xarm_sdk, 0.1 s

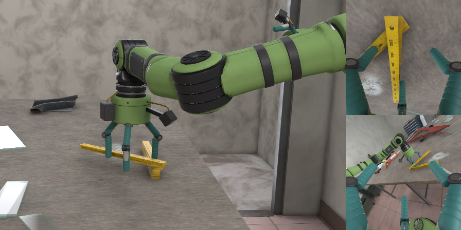R 442 -113 250, 27 96 -7, 96 -28 -8, 102. L 541 280 22, 0 -1 -100, -55 83 -1, 102. Camera -224 1176 381, 58 -79 -21, -80 -60 4
right.set_servo_cartesian([442.0, -112.7, 249.6, -131.9, -84.0, 25.7])
right.set_gripper_position(849)
left.set_servo_cartesian([541.1, 280.1, 22.3, -179.6, -0.3, -146.4])
left.set_gripper_position(850)

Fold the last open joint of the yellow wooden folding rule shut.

right.set_servo_cartesian([442.5, -112.5, 249.4, -131.7, -84.0, 25.6])
left.set_servo_cartesian([551.1, 273.1, 20.3, -180.3, 0.0, -158.9])
